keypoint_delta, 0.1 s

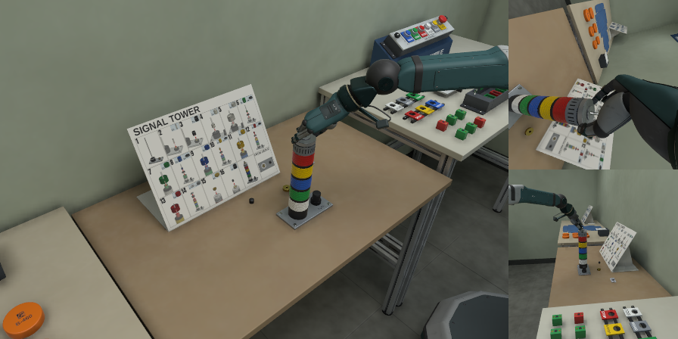R 132 554 863, -28 82 49, -87 -1 -49, 33, tips 14 14 124, 15 78 126, 6 45 63. Base. Camera 827, 0 61 80, 100 -1 0

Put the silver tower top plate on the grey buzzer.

R500503499486499494513499509t501516498i501484498m500500500 B500500500
